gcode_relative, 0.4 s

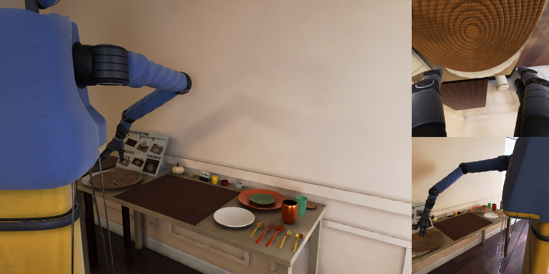R 854 30 128, 24 45 -86, -74 66 13, 152, tips 0 -92 177, 15 90 178, -15 90 178. Base. Camera -981 -546 676, 98 -3 -21, -3 -100 0

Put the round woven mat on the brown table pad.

G91 G1 X6.3 Y6.0 Z-4.3 A-2.5 B-1.6 C1.0 S152.3
